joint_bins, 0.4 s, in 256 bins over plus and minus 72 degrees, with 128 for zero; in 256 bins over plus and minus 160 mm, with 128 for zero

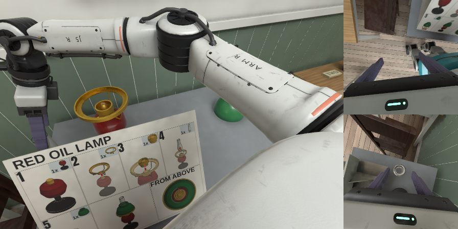R joints 97 3 -96 55 -71 72 150, 576 71 998, 6 34 -94, 99 -17 0, 79. L joints 25 112 17 138 -44 100 -129, 211 307 1133, 0 0 -100, 0 -100 0, 128. Torso joints 381. Base. Head -37 45. Camera 135 -49 1352, 57 -42 -71, -60 -80 0

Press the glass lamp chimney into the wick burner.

120 123 125 122 125 122 125 125 128 128 128 128 128 128 128 255 128 128 128 128 128 128
